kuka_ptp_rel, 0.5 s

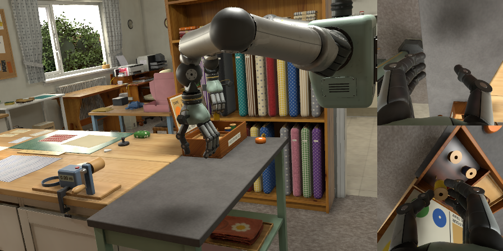R joints 109 25 -135 57 -69 36 -14, 668 -327 150, -4 3 -100, -71 71 5, 25, tips 0 -21 145, 23 17 146, 0 22 147, -23 16 146. L joints 127 66 -125 121 -83 12 -41, 428 360 177, -2 0 -100, 100 -5 -2, 59, tips 0 39 145, 23 -37 147, 0 -38 147, -23 -38 147. Torso joints 802. Base. Camera -98 1359 526, 47 -85 -23, -88 -46 -10

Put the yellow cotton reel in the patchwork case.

R: PTP_REL {A1 -0.93, A2 -1.48, A3 -1.66, A4 -4.10, A5 0.09, A6 2.36, A7 -2.15}
R: GRIP(10.8)
R: SET_thumb({thumb_x 0.0, thumb_y -4.7, thumb_z 1.2})
R: SET_index({index_x 0.0, index_y 1.6, index_z 0.0})
R: SET_middle({middle_x 0.0, middle_y 2.4, middle_z 0.4})
R: SET_ring({ring_x 0.0, ring_y 1.0, ring_z 0.0})
L: PTP_REL {A1 -0.04, A2 -0.07, A3 0.00, A4 -0.06, A5 0.03, A6 0.02, A7 0.00}
L: GRIP(59.9)
